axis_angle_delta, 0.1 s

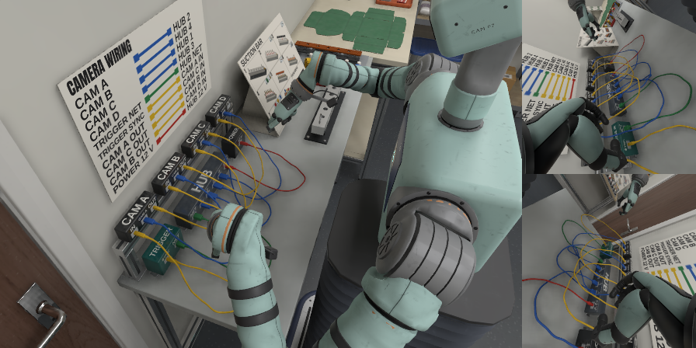R 384 -202 199, 32 -16 -93, 47 89 1, 18, tips 13 18 90, 14 61 91, 5 36 63. L 386 203 197, 32 16 -93, -46 89 0, 17, tips 14 -18 90, 14 -60 92, 5 -37 62. Base. Camera 151 555 829, 24 -65 -72, -94 -35 0

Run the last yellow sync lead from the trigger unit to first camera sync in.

right position: 0.1 0.0 -0.1; rotation: -0.56 0.47 -0.68 0.3; gripper: 1.7; thumb: 0.0 0.0 0.0; index: 0.0 -0.1 0.0; middle: 0.0 0.0 -0.1
left position: -0.3 0.0 0.0; rotation: -0.04 0.07 1.00 0.3; thumb: 0.0 0.0 0.0; index: -0.1 0.0 0.0; middle: 0.0 0.0 0.0
base: 0.0 0.0 0.0
